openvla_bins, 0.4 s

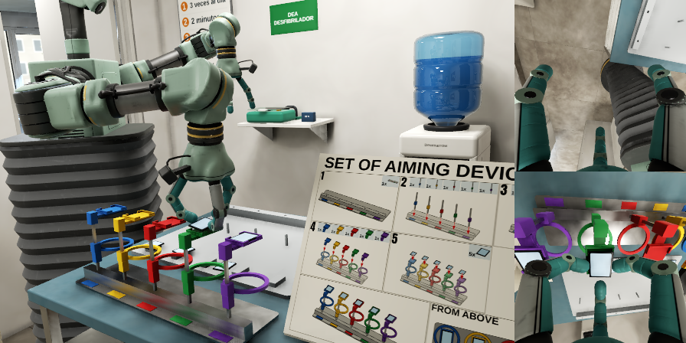R -87 90 801, -1 94 33, -42 -30 86, 33, tips 0 -26 133, 23 14 133, -19 11 131. L -85 -202 1425, 6 98 21, 6 21 -98, 142, tips 0 82 147, 71 -41 147, -71 -41 147. Base. Camera 407, -6 -98 -21

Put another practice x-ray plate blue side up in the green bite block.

128 131 127 122 127 134 33 128 128 128 128 128 128 128 128 128 128 128 128 128 128 128 255 128 128 128 128 128 128 128 128 128 128 128 128
